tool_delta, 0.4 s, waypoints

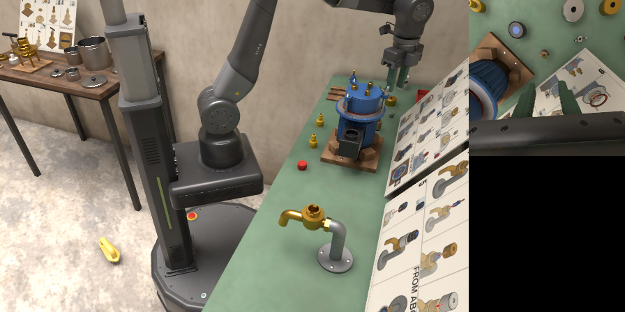R 455 527 987, 0 100 -1, 88 1 47, 34. Base. Camera 1459, -4 61 79, 100 6 0

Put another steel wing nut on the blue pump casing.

R524539541500500419500 B500500500
